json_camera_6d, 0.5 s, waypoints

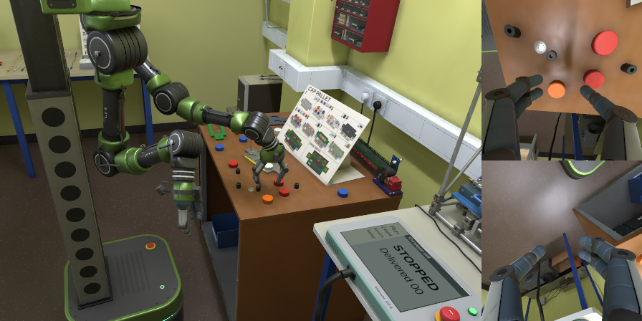R -140 181 1089, 11 83 55, 20 -56 80, 50, tips 0 -34 146, 12 33 146, -12 33 146. L 103 74 1386, -8 86 50, 97 -6 24, 57, tips 0 38 145, 12 -37 147, -12 -37 147. Base. Camera 826, 4 -86 -50
{"right": {"position": [-0.140, 0.181, 1.089], "rotation": [-0.974, -0.026, 0.227, 0.201, -0.563, 0.802], "gripper": 0.050, "thumb": [0.000, -0.034, 0.146], "index": [0.012, 0.033, 0.146], "middle": [-0.012, 0.033, 0.146]}, "left": {"position": [0.103, 0.074, 1.386], "rotation": [-0.237, -0.502, 0.832, 0.969, -0.055, 0.243], "gripper": 0.057, "thumb": [0.000, 0.038, 0.145], "index": [0.012, -0.037, 0.147], "middle": [-0.012, -0.037, 0.147]}, "base": [0.000, 0.000, 0.000]}

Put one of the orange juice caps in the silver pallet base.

{"right": {"position": [-0.140, 0.181, 1.089], "rotation": [-0.974, -0.025, 0.227, 0.201, -0.562, 0.802], "gripper": 0.050, "thumb": [0.000, -0.034, 0.146], "index": [0.012, 0.033, 0.146], "middle": [-0.012, 0.033, 0.146]}, "left": {"position": [0.103, 0.104, 1.361], "rotation": [0.045, -0.501, 0.864, 0.997, 0.081, -0.005], "gripper": 0.057, "thumb": [0.000, 0.038, 0.145], "index": [0.012, -0.037, 0.147], "middle": [-0.012, -0.037, 0.147]}, "base": [0.000, 0.000, 0.000]}
